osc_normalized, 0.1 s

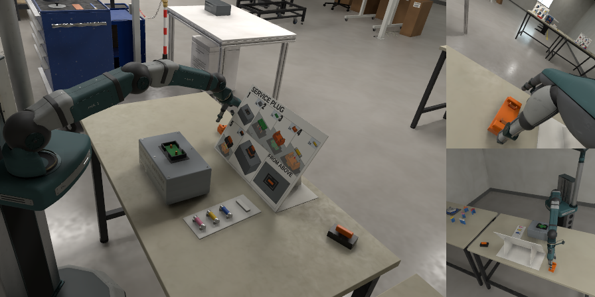R 543 638 70, -12 16 -98, 81 58 0, 66, tips 16 -8 124, 15 101 125, 6 43 74. Base. Camera 660 -769 816, -8 84 -54, 98 15 9

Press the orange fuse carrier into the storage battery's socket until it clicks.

[-0.001, -0.002, -0.026, 0.000, 0.000, 0.000, -0.36, 0.000, 0.000, 0.000, 0.000, 0.000, 0.000, 0.000, 0.000, 0.000, 0.000, 0.000, 0.000]
